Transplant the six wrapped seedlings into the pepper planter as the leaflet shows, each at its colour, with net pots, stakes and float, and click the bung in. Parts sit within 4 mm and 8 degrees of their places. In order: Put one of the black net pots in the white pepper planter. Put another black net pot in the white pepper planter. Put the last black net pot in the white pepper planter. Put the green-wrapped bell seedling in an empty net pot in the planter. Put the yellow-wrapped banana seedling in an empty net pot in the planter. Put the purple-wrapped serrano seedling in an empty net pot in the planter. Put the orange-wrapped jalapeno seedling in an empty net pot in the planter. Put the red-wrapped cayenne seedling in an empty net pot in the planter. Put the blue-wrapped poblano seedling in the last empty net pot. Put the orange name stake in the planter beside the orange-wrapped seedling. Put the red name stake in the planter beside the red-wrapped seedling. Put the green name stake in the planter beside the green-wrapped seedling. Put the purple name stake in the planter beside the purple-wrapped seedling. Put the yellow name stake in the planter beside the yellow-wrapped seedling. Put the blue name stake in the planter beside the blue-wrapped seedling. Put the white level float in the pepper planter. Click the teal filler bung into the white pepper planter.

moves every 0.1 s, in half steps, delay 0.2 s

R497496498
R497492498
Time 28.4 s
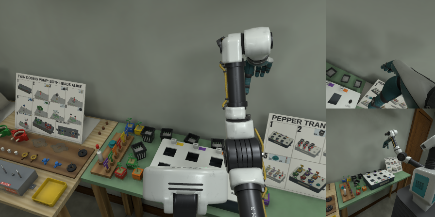C539 R568635449500600500544500590096t515488623i521606624m504606625r487607622l472604602e547649379

R495480497e501482496
R496464495e498466492
R496448495501500498500e498448489
R496440495e499436487
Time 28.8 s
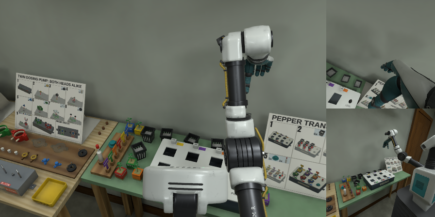C539 R568632448500600500543500590096t515488623i521606624m504606625r487607622l472604602e547645378

R497442498e500434486
R497444501e499436487
R499452502e499446490
R497452501e498446492
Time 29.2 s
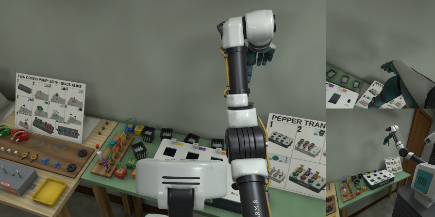C539 R567622448500600500543500590096t515488623i521606624m504606625r487607622l472604602e546636376

R498452499e500448493
R497454498e500450493
R498456499e500452493
R497458501e499454494
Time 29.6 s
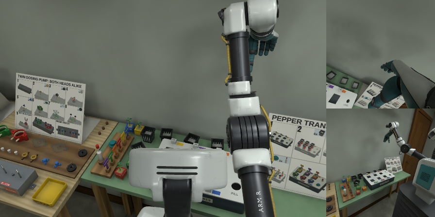C539 R568613448500600500543500590096t515488623i521606624m504606625r487607622l472604602e546625374

R497456501e501452496
R497456501e499454497
R498460499e500460500
R498470499e501472503
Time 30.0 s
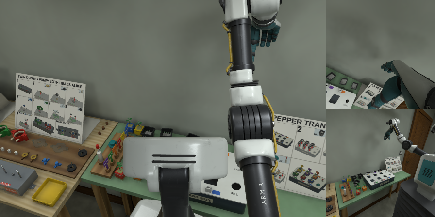C539 R568604448500600500543500590096t515488623i521606624m504606625r487607622l472604602e546613373

Re499488504
R496494499
hold
hold
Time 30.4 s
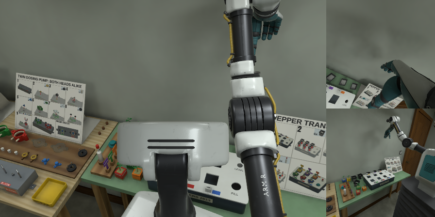C539 R568601449500600500543500590096t515488623i521606624m504606625r487607622l472604602e546610373

hold
hold
B500501502
B498505510
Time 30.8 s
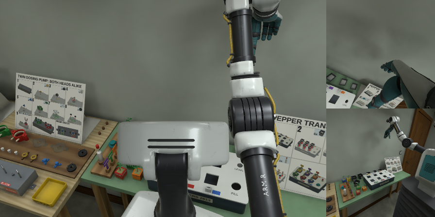C539 R568601449500600500543500590096t515488623i521606624m504606625r487607622l472604602e546610374

B496512524
R491496499500500500500 B493519539
R483494501 B491524551
B488530563
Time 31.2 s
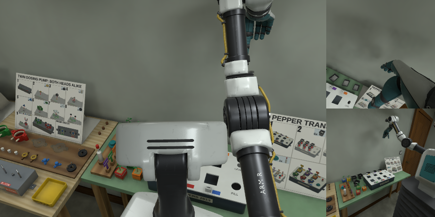C539 R556601453500600500538500592096t515488623i521606624m504606625r487607622l472604602e537610377

B487534571
B485537577
B485537579
B485537579
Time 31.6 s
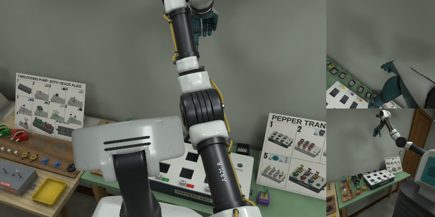C539 R512601462500600500520500598096t515488623i521606624m504606625r487607622l472604602e510610383

B486535574
B487532567
B489528558
B492522546
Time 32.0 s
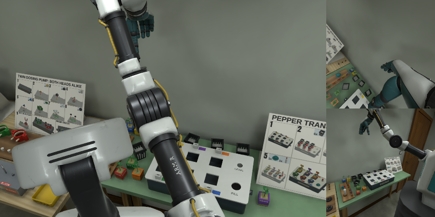C539 R465601461500600500499500600096t515488623i521606624m504606625r487607622l472604602e480610384

B494515532
B497508517
hold
hold
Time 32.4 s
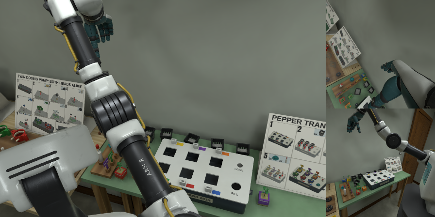C539 R442601457501600500489500599096t515488623i521606624m504606625r487607622l472604602e465610382

hold
hold
hold
hold
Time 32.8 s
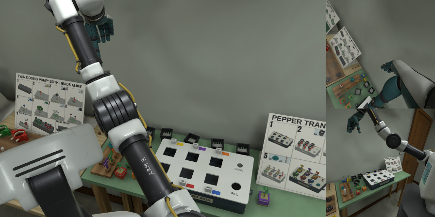C539 R444601458500600500489500599096t515488623i521606624m504606625r487607622l472604602e465610382

hold
hold
hold
hold
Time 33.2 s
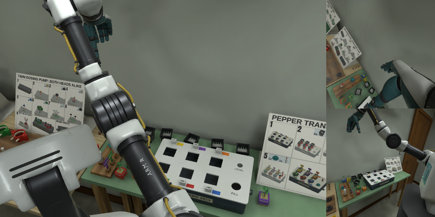C539 R443601457500600500489500599096t515488623i521606624m504606625r487607622l472604602e465610382

R498496496i501500500r500489501l500498501
Ri502500500m501500500r500458494l502476507
Ri502500500m502500500r502437467l506446496
Rr503450448l507439468
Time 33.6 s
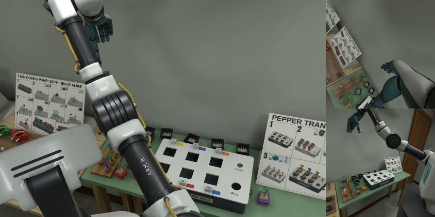C539 R444601457500600500489500599096t515488623i522605624m504606625r487590622l472597606e465609382

Rr502477457l505462455
Rl501489465
Rl500500486
Rr500500498l501500497
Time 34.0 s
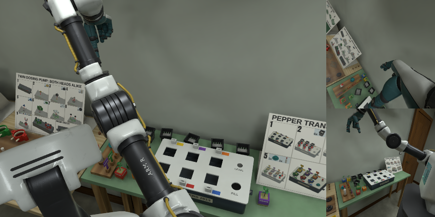C539 R444601457500600500489500599096t515488623i523606624m506606625r490539571l479538566e465609382

R499498497r500500498l501500498
R500504500r500500498
R506512506499500502500r500500498l500500498
R513524513501502503500l500500499
R520536520499502504500r500501499
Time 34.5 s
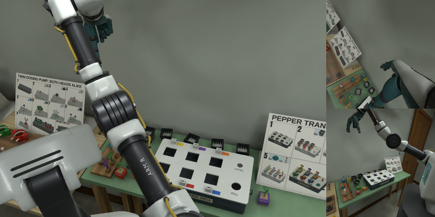C539 R444601458500600500489500599096t515488623i523606624m506606625r490539568l479538561e465611383

R525550524499504504500r500501499l500501499
R530558527498504506500
R539570528498506506500
R545582530498506506500r500500499
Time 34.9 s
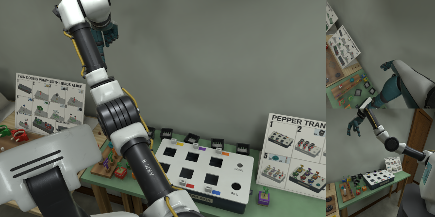C539 R447608461497600500490500599096t515488623i523606624m506606625r490540567l479538560e467616385

R552592527499508504500
R557602523499508504500
R561606516498510503500
R566612510498510503500
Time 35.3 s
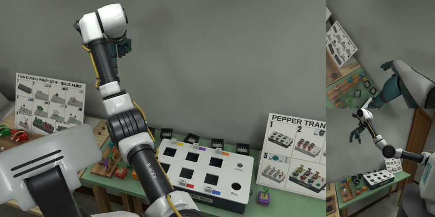C539 R457626468493600499495501600096t515488623i523606624m506606625r490540566l479539560e471636390

R570616503499512502500
R571616494500512500500
R572614485499512497500
R572610478501510496500
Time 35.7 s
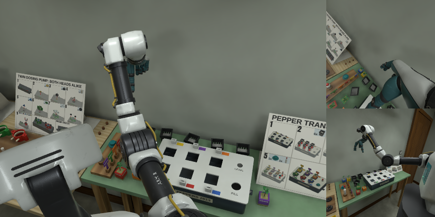C539 R470648470490600499502501600096t515488623i523606624m506606625r490540566l479539560e477656389

R567604470501510496500
R564594465499510494500
R562588460499508494500
R556576458500508493500
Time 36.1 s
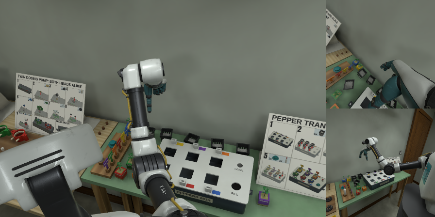C539 R484669466492600500509501600096t515488623i523606624m506606625r490540566l479539560e483676383

R548564460500506493500
R541552463500506493500
R535544465500504493500
R527532470
